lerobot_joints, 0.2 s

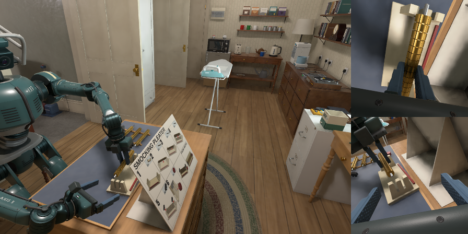R joints 78 32 -97 41 -6 62 -100, 663 -159 958, 27 92 -28, 96 -29 0, 110. L joints 94 0 -106 44 -83 75 -41, 629 28 936, 17 1 -99, 98 10 17, 20. Torso joints 384. Base. Camera 1064 -587 1534, -27 85 -45, 95 32 2
{"right_j1.pos": 78.1, "right_j2.pos": 31.8, "right_j3.pos": -97.3, "right_j4.pos": 40.6, "right_j5.pos": -5.9, "right_j6.pos": 61.6, "right_j7.pos": -100.2, "right_grip.pos": 100, "left_j1.pos": 94.5, "left_j2.pos": 0.2, "left_j3.pos": -106.3, "left_j4.pos": 44.0, "left_j5.pos": -82.5, "left_j6.pos": 75.3, "left_j7.pos": -40.5, "left_grip.pos": 18, "t1.pos": 383.9, "forward.pos": 0.0, "left.pos": 0.0, "turn_left.pos": 0.0}

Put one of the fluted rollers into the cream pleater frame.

{"right_j1.pos": 78.2, "right_j2.pos": 31.9, "right_j3.pos": -97.3, "right_j4.pos": 40.8, "right_j5.pos": -5.9, "right_j6.pos": 61.5, "right_j7.pos": -100.3, "right_grip.pos": 100, "left_j1.pos": 94.4, "left_j2.pos": 0.4, "left_j3.pos": -106.4, "left_j4.pos": 44.7, "left_j5.pos": -82.7, "left_j6.pos": 75.1, "left_j7.pos": -40.2, "left_grip.pos": 0, "t1.pos": 384.0, "forward.pos": 0.1, "left.pos": 0.0, "turn_left.pos": 0.0}
